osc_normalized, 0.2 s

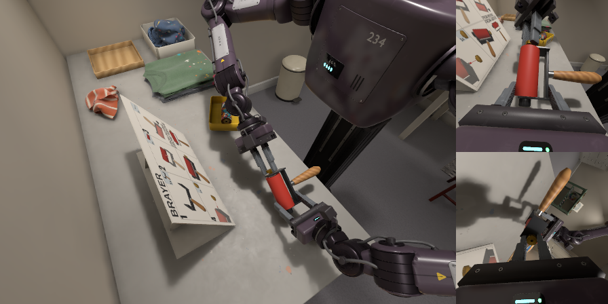R 333 38 135, 0 87 -50, -62 39 68, 20. L 321 133 80, 0 -90 -43, -100 0 0, 65. Camera 604 258 669, -30 -50 -81, -87 49 1

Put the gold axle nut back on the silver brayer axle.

[0.000, 0.000, 0.000, 0.003, 0.577, -0.346, 1.00, 0.000, 0.000, 0.000, 0.000, 0.000, 0.000, 0.55]
